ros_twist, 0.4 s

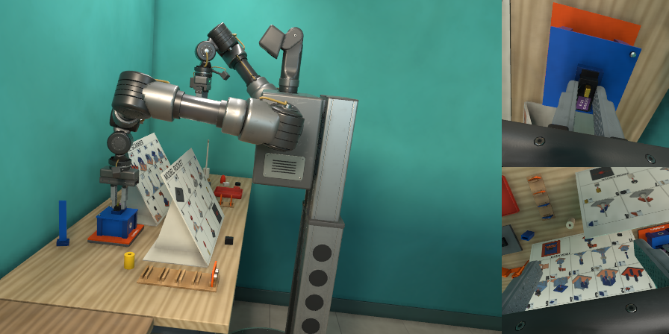R 353 -157 413, 0 0 -100, 0 100 0, 110. L 554 103 105, 0 0 -100, 100 1 0, 19. Base. Camera 120 1257 546, 2 -97 -23, -99 -4 10

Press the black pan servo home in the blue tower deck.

right_twist: {linear: {x: 0.000, y: 0.000, z: 0.000}, angular: {x: 0.00, y: 0.00, z: 0.00}}
right_gripper: {position: 0.110}
left_twist: {linear: {x: -0.002, y: -0.003, z: -0.012}, angular: {x: 0.00, y: 0.00, z: 0.00}}
left_gripper: {position: 0.000}
cmd_vel: {linear: {x: 0.000, y: 0.000}, angular: {z: 0.000}}
